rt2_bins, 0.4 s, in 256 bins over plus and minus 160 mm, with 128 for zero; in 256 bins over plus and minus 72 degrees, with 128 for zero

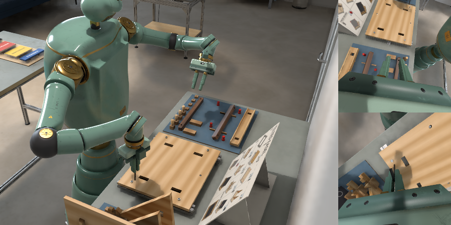R 341 -309 119, -1 2 -100, 44 90 1, 5. L 440 184 221, -7 -64 -77, -99 10 0, 24. Base. Camera 754 -1193 1037, -25 79 -56, 95 32 2

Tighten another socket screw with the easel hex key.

0 147 126 133 127 128 103 255 128 128 128 128 128 128 200 128 128 128
